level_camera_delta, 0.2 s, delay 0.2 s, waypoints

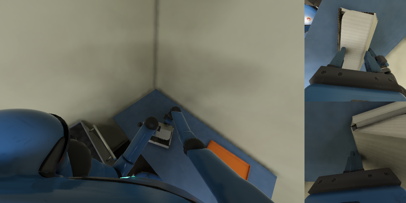R 117 861 466, -24 97 9, -40 -2 -92, 2. L 19 733 345, 10 95 29, 31 -31 90, 59. Base. Camera 933, 0 77 64, 100 0 0

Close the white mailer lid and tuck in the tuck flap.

R499501499500500500505 L500529501499500500504 B500500500
